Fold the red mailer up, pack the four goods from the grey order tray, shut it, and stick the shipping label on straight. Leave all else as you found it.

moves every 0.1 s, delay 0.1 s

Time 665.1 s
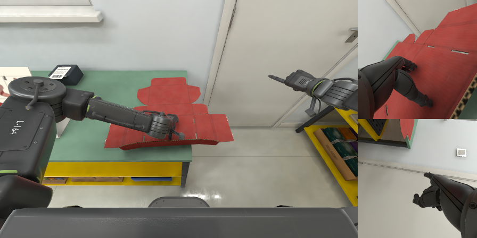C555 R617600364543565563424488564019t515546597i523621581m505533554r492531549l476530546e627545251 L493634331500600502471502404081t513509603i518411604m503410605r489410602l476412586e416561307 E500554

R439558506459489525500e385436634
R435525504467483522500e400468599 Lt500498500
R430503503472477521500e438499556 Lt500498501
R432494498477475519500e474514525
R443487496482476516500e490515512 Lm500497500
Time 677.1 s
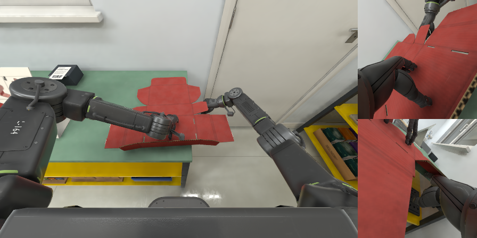C555 R534651368473596505406472518019t515546597i522620582m505533554r492531549l476530546e577595294 L493634330500600502471502404081t513507603i518411604m503410605r489410602l476412586e416561306 E500554

R499492499
R498488499i501501499
R497486499i501502498
R495484498i502502498 Lm500501500
R493484498
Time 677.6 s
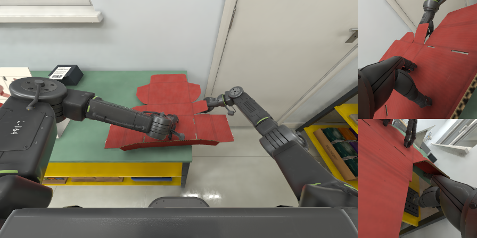C555 R534648367472596505406472518018t515546597i522619584m505533554r492531549l476530546e579595293 L493634330500600502471502404081t513507603i518411604m503410605r489410602l476412586e416561306 E500554

R491484497500499500500i502502498
R491484497500498499500i502502498
R491483496500497498500i504502498e505493503
R492482495500497497500i505502498 Lm503501502
R494482495499497496500i505502498
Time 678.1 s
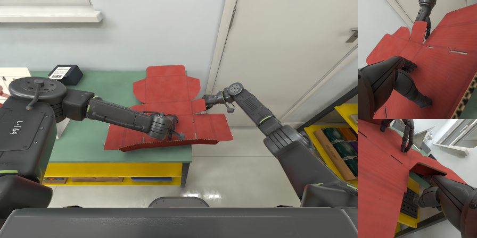C555 R531643367474596505405474517015t515546597i519613590m505533554r492531549l476530546e582594292 L493634330500600502472502404081t513507603i518411604m501411604r489410602l476412586e416561306 E500554

R496481495499497496500i505502498
R496480495499497495500i505502498 Lm504499502
R496480495500497495500i505502498
R495479496500497495500i505502498
R496480496500496495500i505503498 Lm505499501
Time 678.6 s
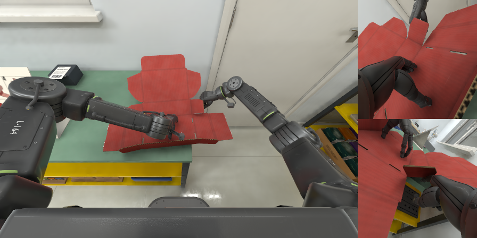C555 R530636365481598503403481515010t515546597i520604596m505533554r492531549l476530546e585590293 L493634330500600503472502404081t513507603i518411604m501411605r489410602l476412586e416561306 E500554

R496480496499496496500 Lm505499501
R496480496499496496500i504506496 Lm506499501
R496481496500496496500i503506497
R497481496500497496500i502506497
R497482495500497496500i502506497e504486505
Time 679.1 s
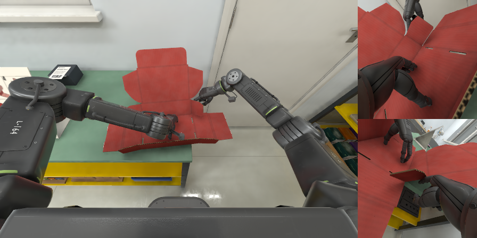C555 R530629364489599501401489511007t515546597i521597600m505533554r492531549l476530546e586586295 L493634330500600503472502404081t513507603i518411604m503410606r489410602l476412586e416561306 E500554

R497482494499498496500i501503498 Lt501500500
R497482493500498496500i502503499r499501500e506484505 Lm504502501
R496483492500497497500i503502499
R496483491500497497500i504503498l500501501e505485504 Lm503503501
R496483491500497497500i504502499
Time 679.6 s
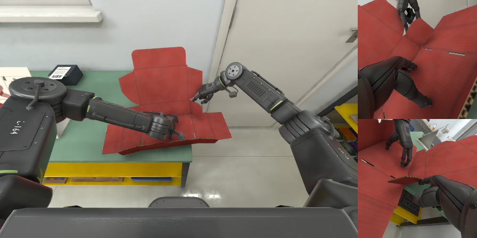C555 R530623362495600501400495509006t515546597i518595602m505533554r491532549l476530546e589581296 L493634330500600502472502404081t513507603i518411604m504408605r489410602l476412586e416561306 E500554

R496482491500497496500r501499500e505484505 Lm502504501
R495484490500497496500i505506497l500500501 Lt501499501m502505501
R495487489500497496500i504506497e505486504 Lt501498501
R496490488499498497500i502506497 Lt501499501m502506501
R496492487499498498500i498506497e505488501 Lt501499500m501507501
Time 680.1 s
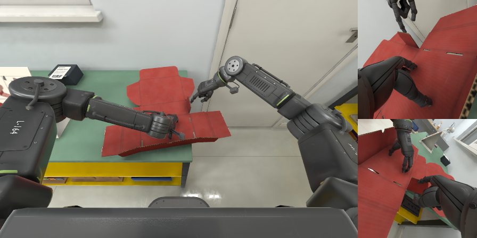C555 R529616358500600500400500505007t515546597i523597600m505533554r492531549l476531547e592575297 L493634330500600502472502404081t513507603i518411604m505407605r489410602l476412586e416560306 E500554

R496493487499499498500i496506496
R497495489500499498500i497505497 Lm501508502
R498497492i499505497
Ri501505496 Lm501509502
Ri501503498 Lm501510502
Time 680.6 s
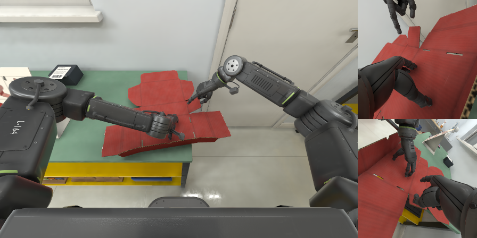C555 R527614354503600500400503503011t515546597i520606595m505533554r492531549l476530547e594572297 L493634330500600501472501404081t513507603i518411604m504407604r489410602l476412586e416561306 E500554

Ri501502498
Ri501504497 Lm501511502
Ri500502498 Lm501511503
Ri500503497
Ri500503497 Lm500512503
Ri501504496
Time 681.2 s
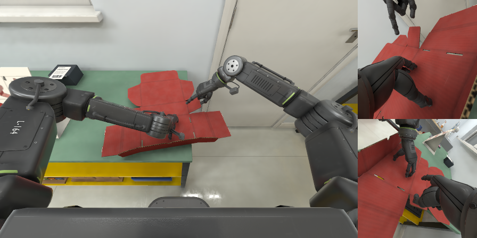C555 R527614353504600500400504503014t515546597i521611591m505533554r492531549l476530547e594572297 L493634330500600502471502404081t513508603i518411604m504408605r489410602l476412586e416561306 E500554

Ri501505496 Lm500513502
Ri501505496
Ri500504496 Lm501514502
hold
Ri500502498
Lm501514502
Lm501515502
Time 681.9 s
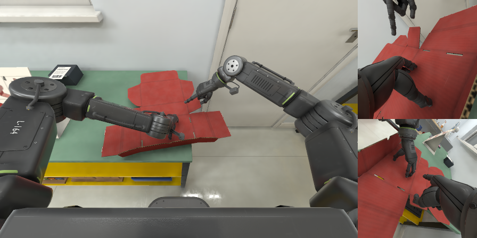C555 R527614353503600500400503503017t515546597i522618585m505533554r492531549l476530547e594572297 L493634330500600502471502404081t513508603i518411604m503408605r489410602l476412586e416561306 E500554

Ri500502498
Ri500502498
Ri500502498 Lm501516502
Ri500502498
Ri500502498
hold
Ri500501498
Ri500502498 Lm500516503
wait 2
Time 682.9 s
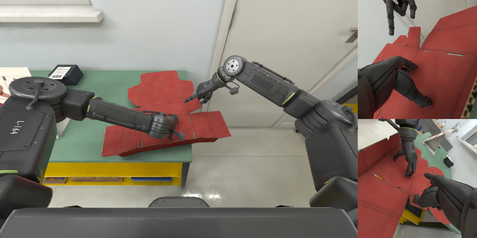C555 R527614353503600500400503503019t515546597i522622580m505533554r492531549l476530547e594572297 L493634331500600502471502404081t513508603i518411604m504410605r489410602l476412586e416561306 E500554

Ri500499500
Ri500499502
Ri500498503 Lt500499500
hold
Ri500499501 Lm500516501
Ri500501498
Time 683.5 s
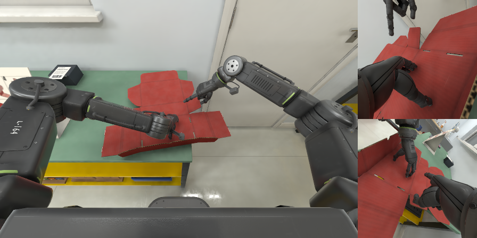C555 R527614353503600500400503503019t515546597i522622580m505533554r492531549l476530547e594572297 L493634331500600503471503404081t514507603i518411604m503410606r489410602l476412586e416561306 E500554

hold
Ri500502498
hold
Ri501502498 Lm501514502
Ri501502498
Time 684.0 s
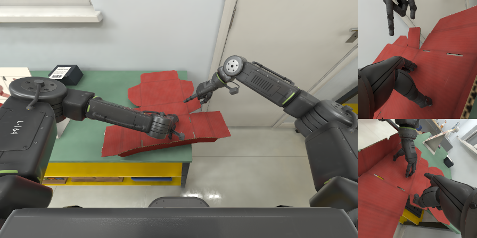C555 R527614353503600500400503503019t515546597i523622580m505533554r492531549l476530547e594572297 L493634331500600503471502404081t513507603i518411604m503412605r489410602l476412586e416561306 E500554

Lm501513502
hold
Ri500499500
Ri500499501 Lm501512502
Ri499498502
Lt499499500
hold
hold
Lm501511502
hold
hold
hold
Lm500511502
hold
Lm500510502
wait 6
Lm501509501
hold
hold
Lm501509502
hold
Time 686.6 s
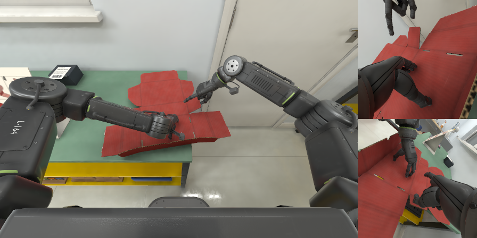C555 R527614353503600500400503503019t515546597i522621581m505533554r492531549l476530547e594572297 L493634330500600502471502404081t513506603i518411604m503411605r489410602l476412586e416561306 E500554

hold
hold
Lm501509502
hold
Lm501508502
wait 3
Rm500500504r500500503l500500502
hold
Rr499500503l500500502
Rm500500504r499500503l500500502
Rr499500503l500500502
Rm500500504r499500504l499500502
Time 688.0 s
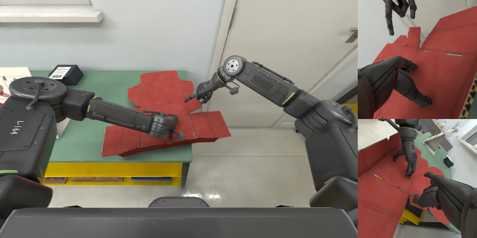C555 R527614353503600500400503503019t515546597i522621581m505533558r491531553l476530549e594572297 L493634330500600502472502404081t513506603i518411604m503411605r489410602l476412586e416561306 E500554

Rm500501504r499500504l499500503
Rm500501504r500500504
Rm500501504r500501504l499500503 Lm501507502
Rm500501504r500501504l499500503
Rm500501504r500501504
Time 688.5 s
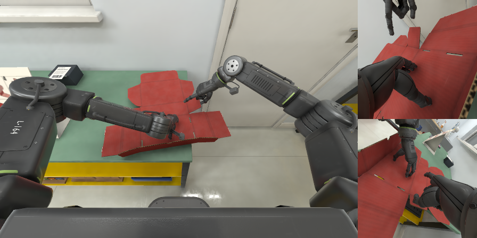C555 R527614353503600500400503503019t515546597i522621581m505534564r490531559l477530553e594572297 L493634330500600502472502404081t513506603i518411604m503411605r489410602l476412586e416561306 E500554

Rm500501504r500501504l499500503
Rm500502504r500501504
Rm500502504r500501504l499501503
R501499500t500498502m500506509r500505509l499503507
R506498502500501500500m500506509r500505509l499503507 L499504498
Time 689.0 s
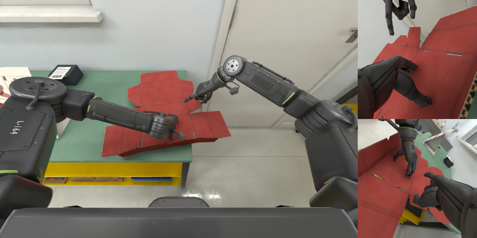C555 R527614353503600500400503503020t515546597i522621581m505536570r490533565l478530556e594572297 L493634330500600502472502404081t513506603i518411604m503411605r489410602l476412586e416561306 E500554

R512498505500502501500m499507509r500506509l499504507 L499503498
R519497507500503502500t500499501m499508509r500507509l498504507 L499500498
R524496508500504502500m499509508r500508508l498505507 L499498498t500502501
R526495509500505502500m500510508r500508508l498505507 L500496498t500504501m500507502
R527496510501505502500m500511507r500509507l497506507 L500495498
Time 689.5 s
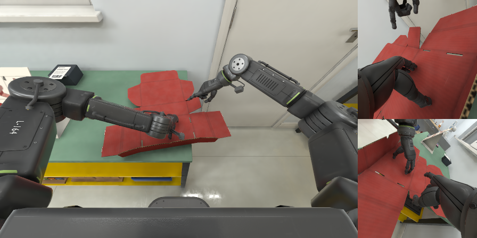C555 R533613355502600500400502506028t515543599i522621581m504547585r490542579l479536567e596572295 L493633330500600501471501404081t513507603i518411604m504412606r489410602l476412586e416560306 E500554

R528496510501505502500m500511506r499510507l495506506 L499494498t500502500m499502501
R528496510501505502500t500501500m500512505r499511506l493507505 L499494498499499500500m499496499
R528496510500505502500m500513505r499512505l493508505 L498496497500497500500m500494498
R525498511500506503500m500513504r499512504l494509504 L498498497500496500500
R518504514501506504500t499500500m500514503r499513503l494509503 L498499496500495500500m500497499
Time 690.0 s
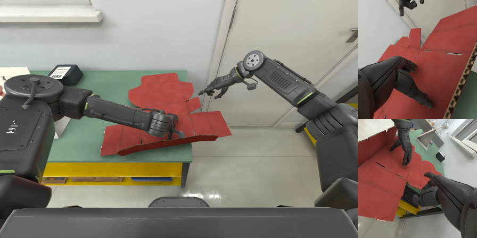C555 R544611360498600500401498514036t515544599i522621581m504565595r490557590l471547577e600571292 L493631329500600500472500404081t513510603i518411604m503414607r489410602l476412586e416559306 E500554

R511510517501507505500t499497502m500514501r499513502l493510502e495503503 L498500496500495500500
R505515519502507505500m500515500r499514501l494511501 L498500496500495500500
R501517520502507505500m500515499r499514500l494512500 L498500496500495500500
R499519520502507506500m500515498r499514499l495512499 L498500496500496500500
R498519520502508506500m500512499r500513498l497511499 L499501497500497500500
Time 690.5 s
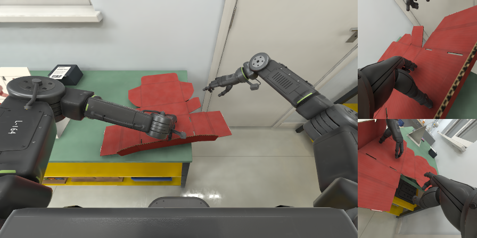C555 R549615368491600502403491523050t514541601i522621581m504587597r488578593l462562580e598573293 L492631328500600500480500402081t513510603i518411604m503411606r489410602l476412586e416560306 E500554

R499519520502508506500m500509499r500510499l499509499 L499503498500498500500
R498521518502507506500m500506500r500508500l500507500 L499505499
R496524514503505505500m500506500r500506500l501506500 L499507499
R494526510503503505500m500505500r499505500l502505501 L499507499
R492527507503502505500m500505500r499505500l503505501 L499507499
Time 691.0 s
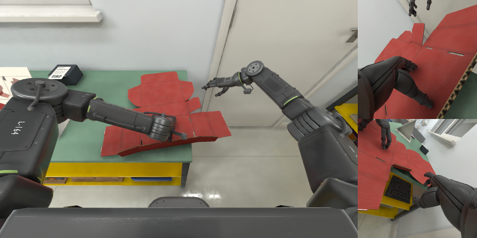C555 R549624376482598505407482532057t514541602i522621581m503602596r488594592l459577579e591578296 L492633328500600500483500402081t513510603i518411604m503411606r489410602l476412586e417562306 E500554

R493525505502502505500m500505500r499505500l504505500 L499507499
R494522504502502503500m500505499r500505500l506506500 L499508500
R496516503501502502500m500505499r500505499l506506499
R497509502501501501500m500505499r500505499l505505499 Lm500500501
Rm500505499r500505499l503505499 L499507500
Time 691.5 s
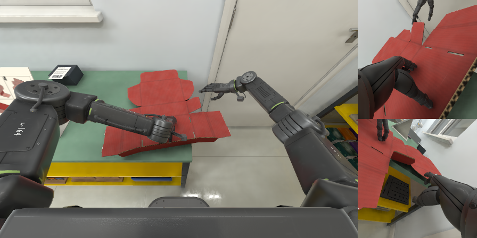C555 R546634379476597509409475534061t514541602i522621581m503610596r487602592l466586580e584583298 L492634328500600502483502402081t513511603i518411604m503410604r489410602l476412586e417563306 E500554

Rm500505499r500505499
Rt501500500m500505498r500505499l500504499
Rm500505498r499505498l499504499
Rm500505497r499505498 Lm500499502
R499502500t501500500m500505497r499505497l499504499
R498506501500500501500m500505497r500505497l499504498 Lm501499502
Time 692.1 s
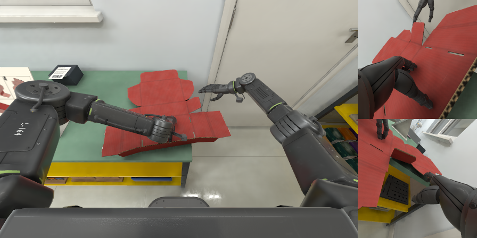C555 R546635380476597509410474535067t515541602i522621581m503620592r486613589l468594578e583584299 L492634329500600502483502402081t512511603i518411604m503411604r489410602l476412586e417563307 E500554

R497512501m500504497r500505497l499504498 Lt501498501
R496516501501500502500m500504497r500504497l499504497
R496519501501500502500m500504496r500504497l499504497 Lm501498502
R495519501501500502500r500504497l499504496
R490515502501499501500
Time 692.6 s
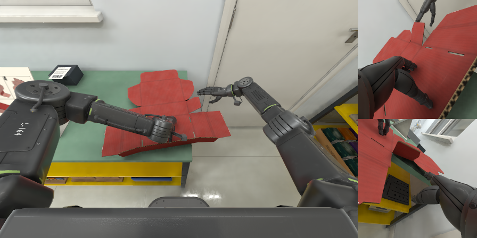C555 R545641380474596510410472534070t516541602i522621581m503627587r486620584l467601574e579585300 L492634329500600503483503402081t513511603i518411604m503411605r489410602l476412586e417563307 E500554

R484508503
R480502503500498500500
R479499503500497500500r500500499 Lm500498501
R478499502
R478499501r500501498
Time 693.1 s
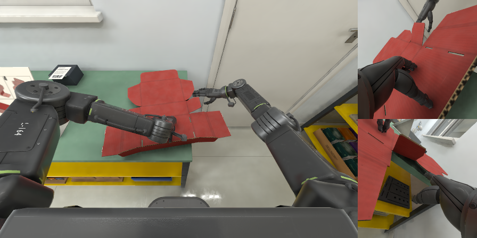C555 R538644381472596510410471532071t516541602i522621581m503628586r486621583l466603571e571585303 L492634329500600503483503402081t513511603i518411604m504411606r489410602l476412586e417563307 E500554

R478500500500499500500r499503496 Lm500497501
R478500499m501501500
R478500499500499500500m501499502
R479499499
R480499498500499500500i501500500m500499501
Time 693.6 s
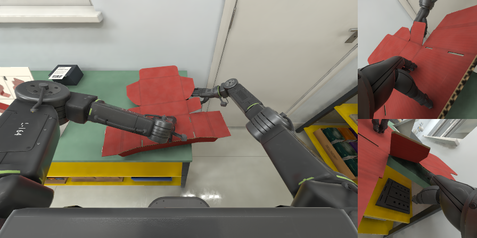C555 R528644381472596509409471530071t516541602i522620581m504628586r485622582l466603571e567586304 L492634329500600503483503402081t513511603i518411604m503411606r489410602l476412586e417563307 E500554

R481498498500499500500m500501499
R485493498500498499500i501500501e504498500
R491486497i501499502 Lm500497500e502499501
R496481496499498498500
R498479495499498498500
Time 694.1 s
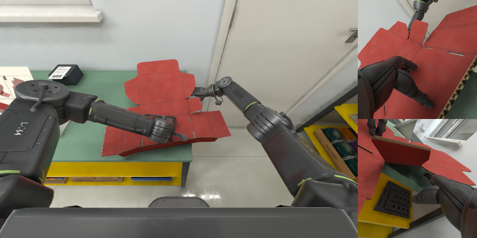C555 R522641381473596509408472529071t516541602i523620582m504629586r485622582l466603571e568586303 L492634328500600503483503402081t513511603i518411604m503411605r489410602l476412586e417563307 E500554

R496480495499497498500i499502497
R493482495i498504494 Lm501497501
R488485495499497498500i497505494 Lt500498500
R484489495i498505494
R483492495500497498500i499504494 Lt500499500
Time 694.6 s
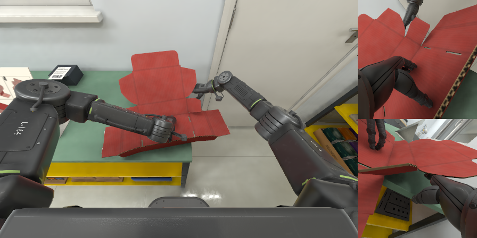C555 R520634378475597507407475526072t516541602i521622580m504629586r485622581l466603571e573584303 L492634329500600502483502401081t512509603i518411604m501407605r489410602l476412586e417562307 E500554

R484494495i502504494 Lt501500500m504502501
R489496497i504502496 Lm504505502
R493498498500499499500i505499501 Lm504507502
R497499499i505495506r500501499 Lm504508503
Ri502490512 Lt501498501m505509503
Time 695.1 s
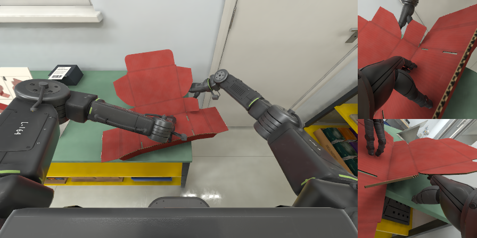C555 R515632377476597506406475523073t516541602i525625575m504629586r485623581l466603571e572583303 L492634328500600502483502401081t512511603i518411604m501404604r489410602l476412586e417562306 E500554

Ri499489512 Lm505510503
Ri495490510 Lt501497501m505511503
R498498499i492494506r500499500 Lm505513503
R498496498500499498500i491501499 Lt501496501m505514503
R497492498500499497500i492506494r500499501 Lm505515502
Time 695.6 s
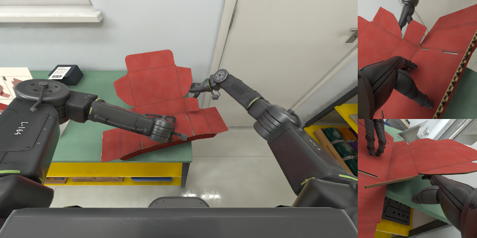C555 R515632377476597505406475523067t516541602i520612589m504629586r485622581l466603571e572583303 L492634329500600502484502401081t513511603i518411604m502405604r489410602l476412586e417562306 E500554

R496488497500498496500i497511488 Lt501495501m505516502
R496485497499497496500i504511487 Lm505517502
R496485495499496496500i508506493 Lt501494501
R497485494499496496500i512502497 Lm503516503
R499484493500495496500i512498503 Lt501493502m502517503
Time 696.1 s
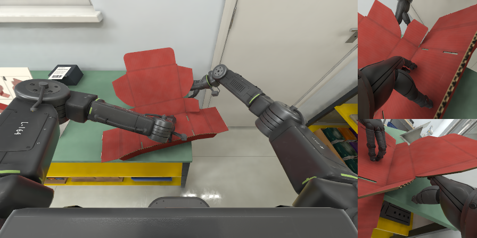C555 R514628376480598503404480520073t516541602i521624577m504629586r485622582l466603571e572580304 L492634329500600502483502401081t513510603i518411604m505407604r489410602l476412586e417562306 E500554

R500484492500495496500i511494507 Lt501495501
R502485492500495495500i505493508 Lt501496501m501518503
R502485492499495495500i496491510 Lt500497500
R503485491499495495500i488496505
R503486490499495495500i488501499 Lm500518503
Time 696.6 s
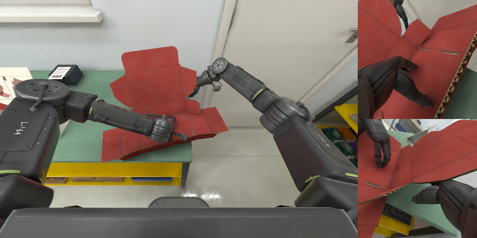C555 R515621373486599501402486513068t516541602i529615587m504629586r485622582l466603571e574577305 L492634329500600502483502401081t513509603i518411604m505408605r489410602l476412586e417562306 E500554

R503487489500495495500i491505495
R503487489500495495500i499505494 Lm500519503
R502488488500495495500i503503496
R502488488500495496500e507490501 Lm500519502
R502489487500496496500i504502498 Lm500519502
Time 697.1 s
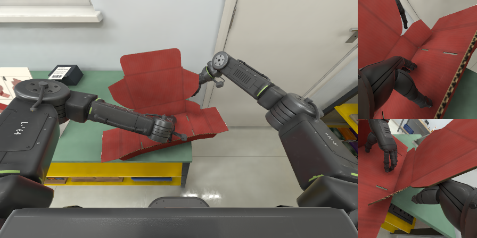C555 R516616369494600500400494506070t516541602i520619582m504629586r485622582l466603571e577574305 L492634329500600503483502402081t513509603i518411604m504409605r489410602l476412586e417562306 E500554

R502490488500496496500i505502498 Lm500520502
R502491490500497497500i505501499
R501494493500497498500t499491502
R500496495t499486503i501500501 Lt501498501
R500498497t499486503i497499501 Lm500520502
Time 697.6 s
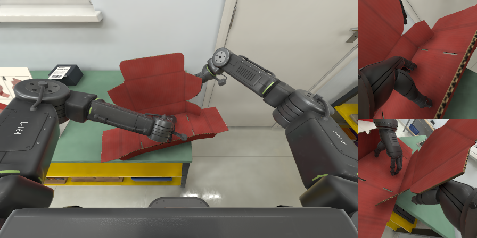C555 R517613365498600500400498501075t515537602i526621581m504629586r485622582l466603571e580570305 L492634329500600503483503402081t513509603i518411604m504409605r489410602l476412586e417562306 E500554

Rt498486502i494499502
Rt498491501i493502498 Lm500519502
Rt498496501i494505494 Lt501497500
Rt500502500i500504494
Rt500503500i504501499
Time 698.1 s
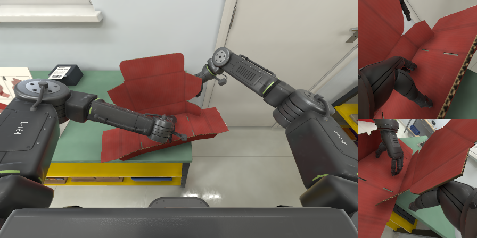C555 R517612364498600500400498500080t513522605i518622579m504629586r485622582l466603572e581570305 L492634329500600503482503402081t513509603i518411604m504411605r489410602l476412586e417562306 E500554

Ri504498503
Ri505495505
Ri505496504 Lm499519502
Ri506498501
Ri504499500 Lm499518502
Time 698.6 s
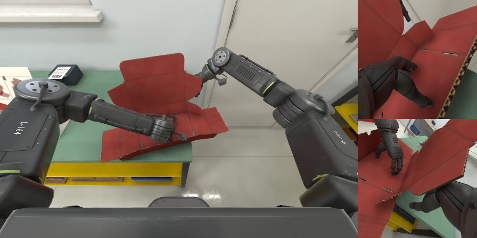C555 R517612364498600500400498501080t513525605i524619583m504629586r485622582l466603571e581570305 L492634329500600503482503402081t513508603i518411604m504411605r489410602l476412586e417562306 E500554

Ri500501499
Ri496503498
Ri492503498
Ri490503497
Ri494500499
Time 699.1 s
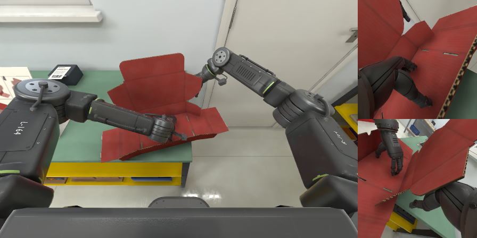C555 R517612364498600500400498501080t513525605i521622580m504629586r485622582l466603571e581570305 L492634329500600503482503402081t513508603i518411604m503411605r489410602l476412586e417562306 E500554

Ri501500500
Ri505500499 Lt501498501
Ri506502498
Lm500517502
hold
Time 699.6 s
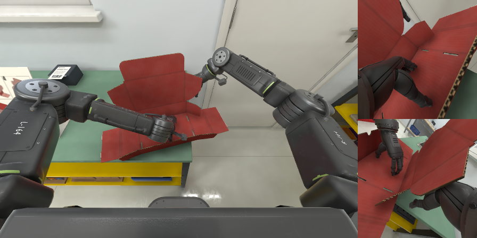C555 R517612364498600500400498500080t513525605i522621581m504629586r485622582l466603571e581570305 L492634329500600503482503402081t513508603i518411604m503411605r489410602l476412586e417562306 E500554

Ri501500500
Ri500499501
hold
hold
Ri500499500 Lm499516502
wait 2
Ri500501500
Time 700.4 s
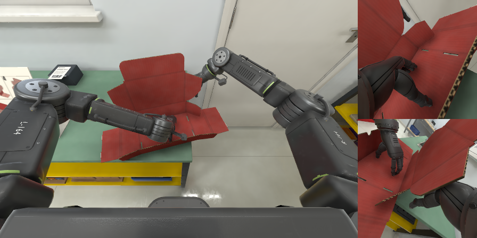C555 R517612364498600500400498500080t513525605i523620581m504629586r485622582l466603571e581570305 L492634329500600503482503402081t513508603i518411604m503411605r489410602l476412586e417562306 E500554

Ri500499502
Ri499498503 Lt502499500
Ri500499501
Ri500501499 Lm499515502
hold
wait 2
